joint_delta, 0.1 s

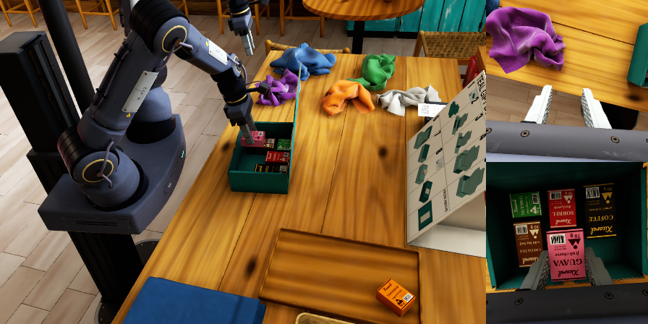R joints -38 50 14 102 -51 48 89, 388 101 116, 25 -2 -97, -5 -100 1, 45. L joints -3 -1 -34 107 -15 55 -27, 353 435 239, 18 0 -98, 0 -100 0, 40. Torso joints 526. Base. Camera 553 -869 808, -16 76 -63, 99 13 -9

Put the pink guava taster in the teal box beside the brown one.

R495510497494496493507490 L500499500500499500501500 B500500500
